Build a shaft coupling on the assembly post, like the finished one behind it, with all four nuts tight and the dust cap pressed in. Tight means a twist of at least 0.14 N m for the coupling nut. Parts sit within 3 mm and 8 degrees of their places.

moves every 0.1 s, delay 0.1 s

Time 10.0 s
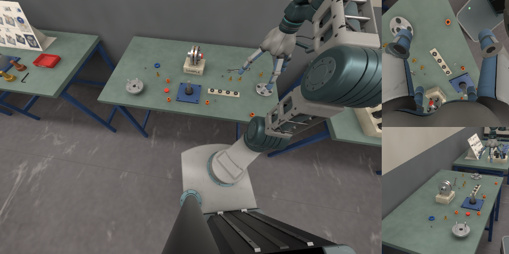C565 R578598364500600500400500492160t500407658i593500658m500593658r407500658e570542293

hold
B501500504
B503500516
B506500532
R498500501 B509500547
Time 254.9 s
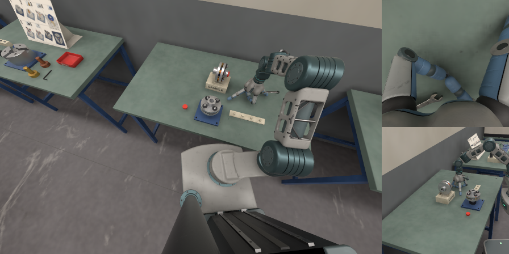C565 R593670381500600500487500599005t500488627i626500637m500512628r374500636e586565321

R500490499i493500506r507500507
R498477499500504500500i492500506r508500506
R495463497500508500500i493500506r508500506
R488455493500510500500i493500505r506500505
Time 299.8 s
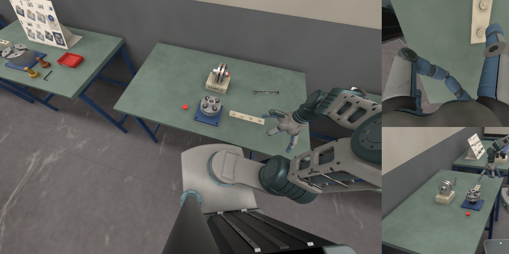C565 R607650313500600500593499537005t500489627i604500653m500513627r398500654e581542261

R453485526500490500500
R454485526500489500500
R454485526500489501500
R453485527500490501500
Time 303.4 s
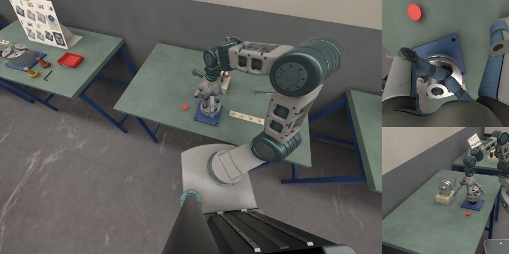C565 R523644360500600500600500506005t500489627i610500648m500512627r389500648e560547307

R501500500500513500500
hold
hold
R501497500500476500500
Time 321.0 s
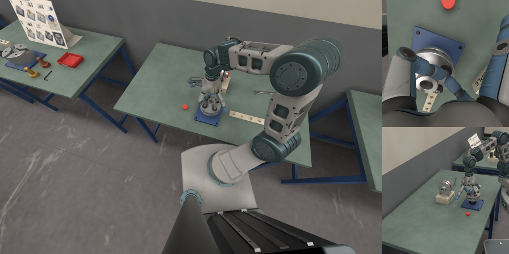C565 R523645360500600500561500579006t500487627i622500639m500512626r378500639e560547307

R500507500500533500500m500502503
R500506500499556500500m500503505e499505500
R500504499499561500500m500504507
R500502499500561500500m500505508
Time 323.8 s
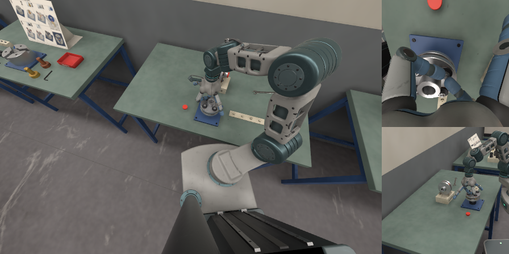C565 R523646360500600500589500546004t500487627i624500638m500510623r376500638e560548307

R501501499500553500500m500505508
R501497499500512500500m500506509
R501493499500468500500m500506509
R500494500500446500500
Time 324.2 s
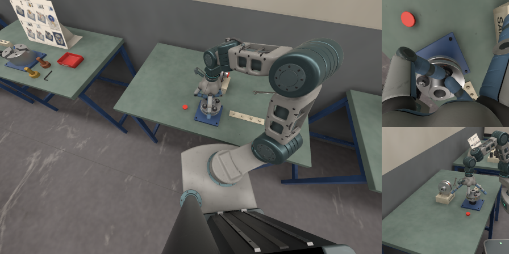C565 R523645360500600500600500506007t500487628i624500638m500512627r376500638e560548307

R500499501500441500500m500502502
R500505500500440500500m500498497e499503501
R500509500500448500500m500497496
R500508500500489500500
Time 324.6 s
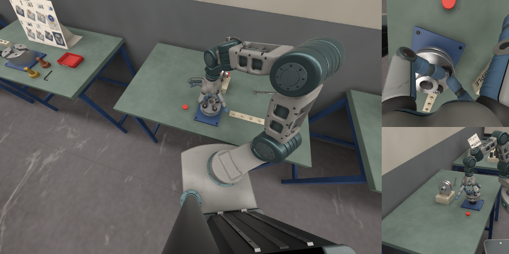C565 R524645360500600500561500579009t500487628i624500638m500515630r376500638e561547307

R499506500500533500500m500498498
R499504500500556499500m500498498
R500503500499561499500
R500501500500561500500
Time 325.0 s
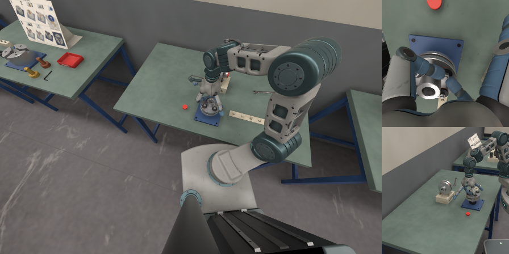C565 R523646360500600500594500535008t500487627i624500638m500514627r376500638e560548308

R500498499500553500500m500498499
R500494499500512500500
R500491500500468500500
R500493500500445500500m500498500e502499496
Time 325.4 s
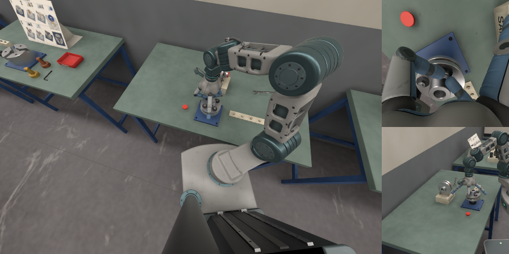C565 R523645360500600500600500506007t500487628i624500638m500513627r376500638e560548307

R500498500500441500500m500500501e500502498
R500505500500440500500
R500509501500448500500
R500509501500489500500m500501500
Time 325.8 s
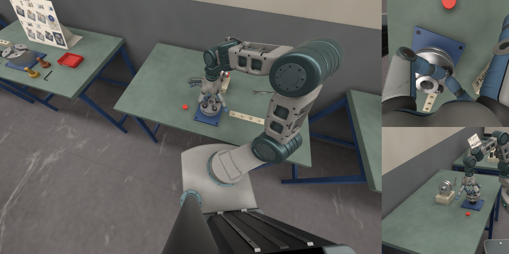C565 R523645360500600500561500579006t500487628i624500638m500512626r376500638e560548307

R500507500500533500500
R500506499499556500500m500504505
R500505499499561500500m500504506
R500503499500561500500m500505508
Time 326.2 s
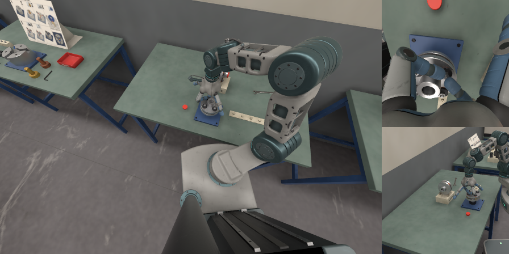C565 R523646360500600500589500545004t500487627i624500638m500510622r376500638e560548308

R500502499500557500500m500505509e499504499
R500502499499537500500m500506509
R501502499500515500500m500506510
Rm500507510
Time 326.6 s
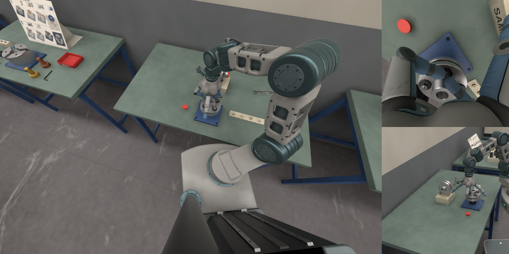C565 R523645361500600500598500482005t500487628i624500638m500511624r376500638e560549307

hold
R500503499499496500500m500508510
R500499499499476500500m500509511
R501495499500454500500
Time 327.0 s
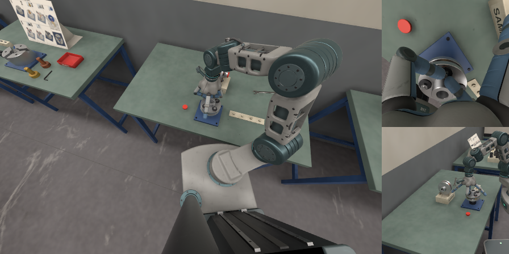C565 R523645360500600500599500488005t500487628i624500638m500511626r376500638e560548307

R501495500500443500500m500509510
R501499500500441500500m500506505
R500505500500440500500m500497496
R500509500500448500500m500494493
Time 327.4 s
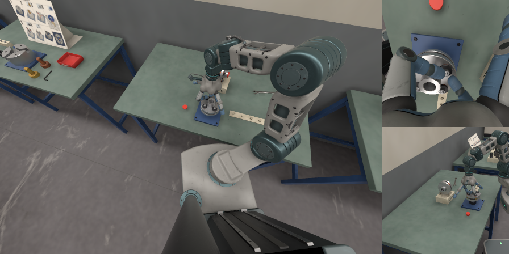C565 R523644360500600500576500565013t500487628i624500638m500519635r376500638e561547306

R500509500500489500500m500494493e498503502
R500506500500533500500e498506500
R500504499500556499500m500498498
R500503500500561499500m500498498
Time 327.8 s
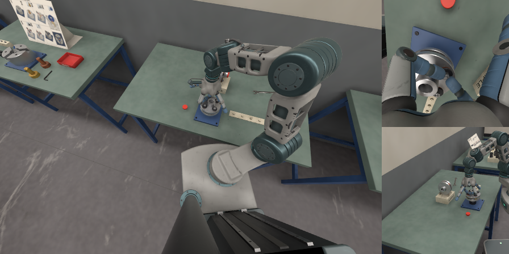C565 R523646360500600500577500564008t500487627i624500638m500514628r376500638e560548308

R500501500500562500500
R500499499500554500500m500498499
R500494500500513500500
R500491500500467500500m500497499
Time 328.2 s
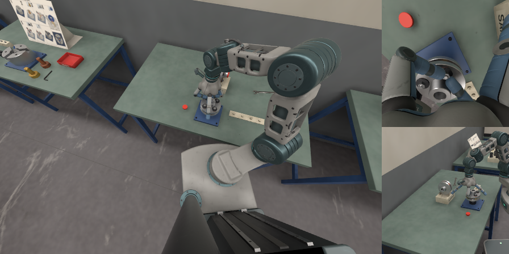C565 R523645360500600500600500497008t500487628i624500638m500514627r376500638e560548307

R500493500500444501500
R500498500500440500500m500500501
R500504500500440500500m500501501
R500509500500448500500e498504502
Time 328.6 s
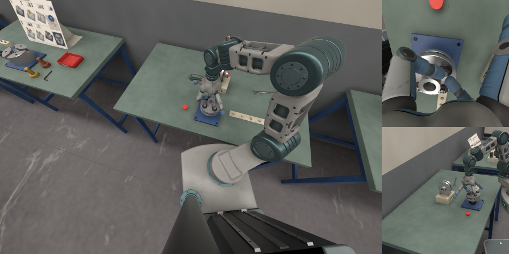C565 R523644360500600500568500573006t500487628i624500638m500512627r376500638e560547307

R500509500500489500500
R500507500500534500500
R499506500500556500500m500503505
R500505499499561500500m500504506
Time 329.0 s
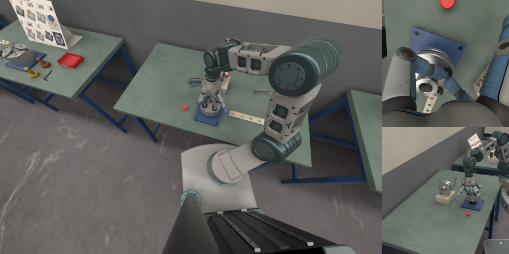C565 R523646361500600500577500564004t500487627i624500638m500510623r376500638e560548307

R500503499499561500500m500505507
R500501500499553499500m500505508
R500497500500513499500m500506509
R501493500500468500500m500506509
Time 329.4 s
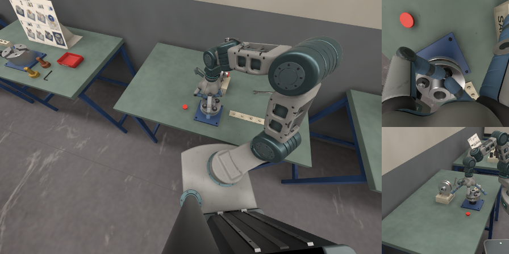C565 R523645360500600500600500493005t500487628i624500638m500511624r376500638e560548307

R501494500500445501500m500506508e502501497
R500498500500441500500m500503503
R500505499500440500500m500498497
R499510500500448500500
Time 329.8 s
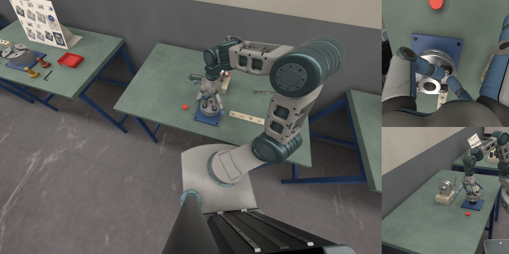C565 R523644360500600500576500565010t500487628i624500638m500516632r376500638e560548307

R500509500500489500500m500497496
R500505500500533500500
R500504500500556500500m500498498
R500503500500561500500
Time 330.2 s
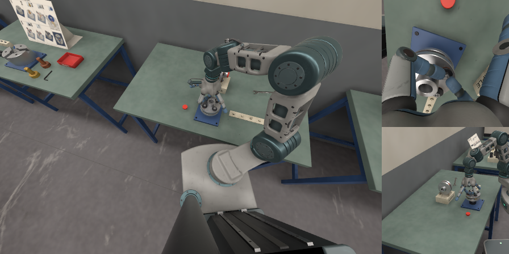C565 R523646360500600500577500564008t500487627i624500638m500514628r376500638e560548308

R500501499500562500500m500498499e499505498
R500499499500553500500
R500494499500512500500
R500491500500468500500m500497499
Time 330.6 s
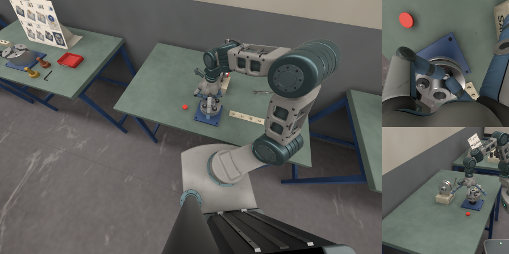C565 R523646360500600500600500493008t500487628i624500638m500514627r376500638e560549307

R500493501500445500500
R500498500500441500500m500500501
R500505500500440500500m500501501
R500509500500448500500
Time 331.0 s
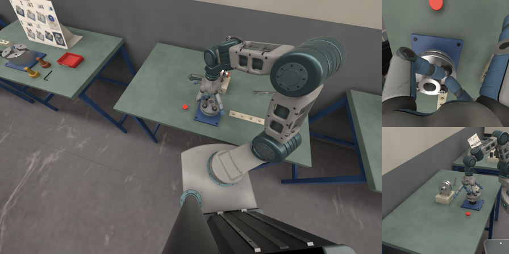C565 R523644360500600500576500565006t500487628i624500638m500512627r376500638e561547306

R500509500500489499500
R500507500500533499500
R500506500499556500500m500503505e499505500
R500505500499561500500m500504506
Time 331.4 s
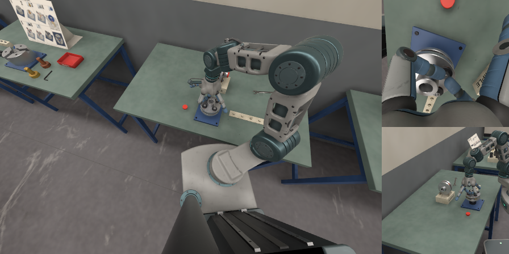C565 R523646360500600500583500555004t500487627i624500638m500510623r376500638e560548307

R500503499500562500500m500505507
R500501500500553500500m500505508
R500497500500512500500m500506509
R501493500500468500500m500506509
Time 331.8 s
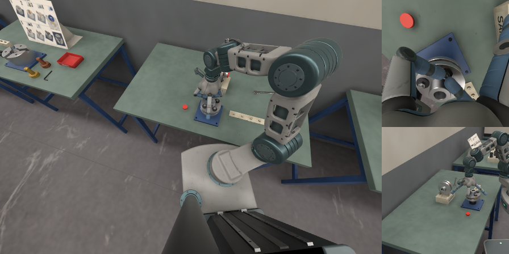C565 R523645360500600500600500498006t500487628i624500638m500512626r376500638e560548307

R501494500500446500500
R501499500500441500500m500502503
R499505500500440500500m500498497e499501501
R499509500500448500500m500497496e497504503
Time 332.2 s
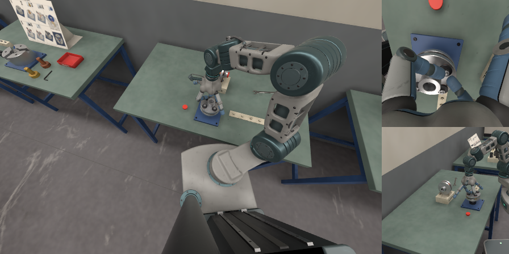C565 R524644360500600500576500565010t500487628i624500638m500516632r376500638e561547307

R500508500500489500500m500497496
R500506500500533500500
R500505500500556499500m500498498
R500504499499561499500
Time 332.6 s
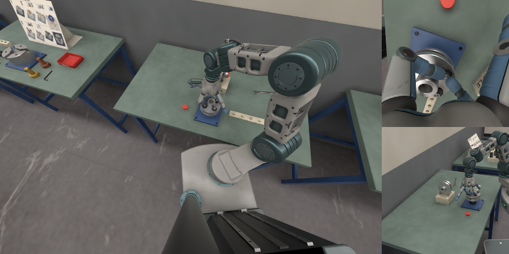C565 R523646360500600500577500564008t500487627i624500638m500514628r376500638e560548307

R500502499500561500500m500498499
R500499500500553500500m500499499
R500495500500513500500t500501499i498500502m500497498r502500502e501503496
R500492500500468500500t500502498i496500504r504500503
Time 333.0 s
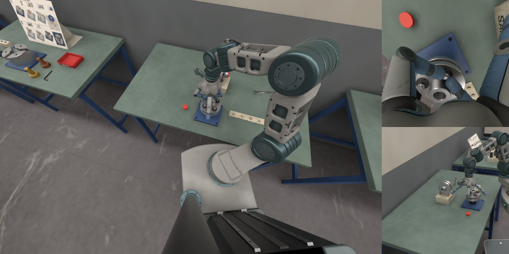C565 R523645360500600500600500498008t500487627i624500638m500514627r376500638e560548307

R500493499500445500500i494500505m500497498r505500504
R500498500500440500500t500499501i502500499m500500501r499500499
R500505501500440500500m500501502r498500499
R500509500500448500500r496500497
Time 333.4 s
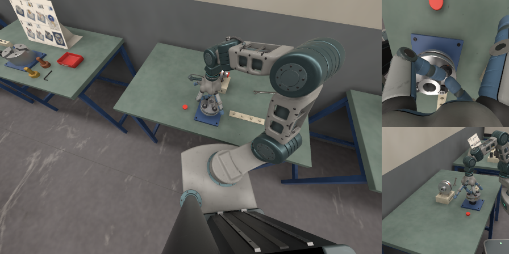C565 R523644360500600500576500565005t500488626i621500641m500512626r379500640e561548306

R500509500500489500500
R500507500500533500500m500502503r499500499
R500506499499556500500t500500501m500503505
R500505499499561500500m500504506e498505501
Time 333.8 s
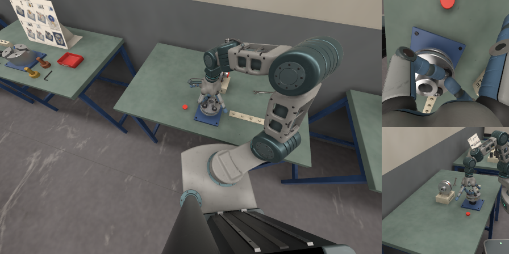C565 R523646361499600501583500555005t500487627i624500638m500510623r376500638e560548308

R500503499499562499500m500505507e498506499
R501502499500558499500m500505508
R501502500500537500500t500500501m500505509
Rm500506510
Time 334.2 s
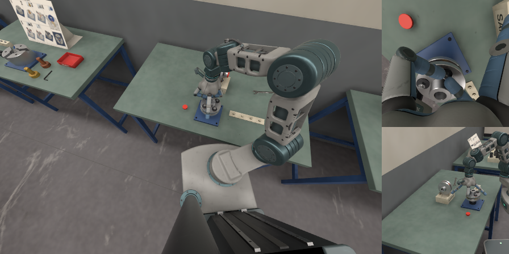C565 R523646360500600500599500487005t500487628i624500638m500511624r376500638e560549307

hold
R500503499500501500500m500507510
Rm500508510
hold
R500504499499497500500m500509510
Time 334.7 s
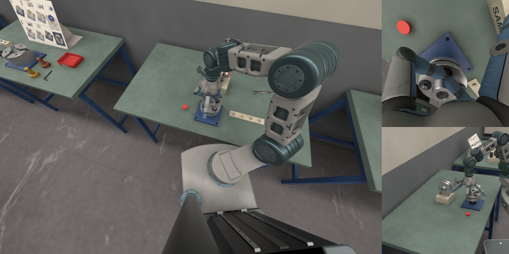C565 R523645360500600501598500482005t500487628i624500638m500511625r376500638e560549307

R501499499499476500500
R501495499500454500500m500510511
R501496500500443500500
R500499500500440500500m500501500
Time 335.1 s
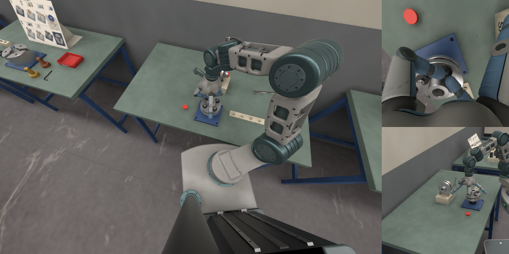C565 R524644360500600500597500526012t500487628i624500638m500518634r376500638e561548306

R500505500500440500500m500495494
R500509500500448500500m500494493
R500508500500489500500m500495495
R500506500500534500500m500497497
